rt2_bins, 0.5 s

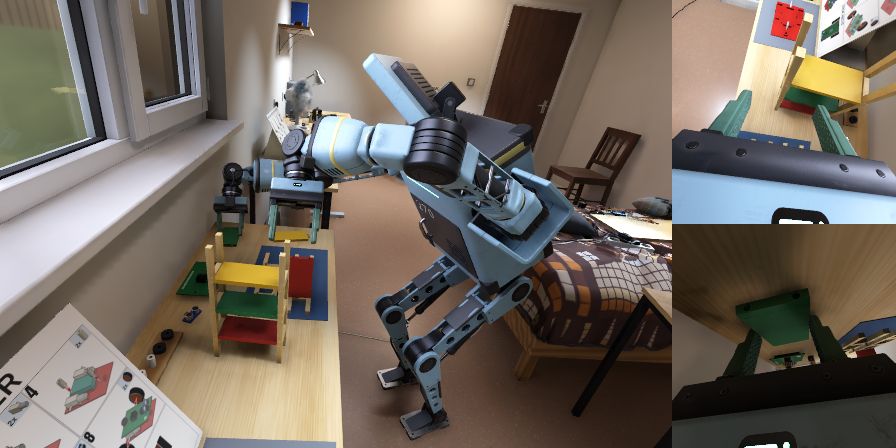R 711 -283 14, 12 63 -77, -98 20 1, 59. L 603 180 240, 22 67 -71, 95 -31 0, 76. Base. Camera 749 785 581, -33 -84 -44, -94 32 10

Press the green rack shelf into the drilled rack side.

0 116 133 156 127 126 131 142 128 128 128 128 128 128 80 128 128 128
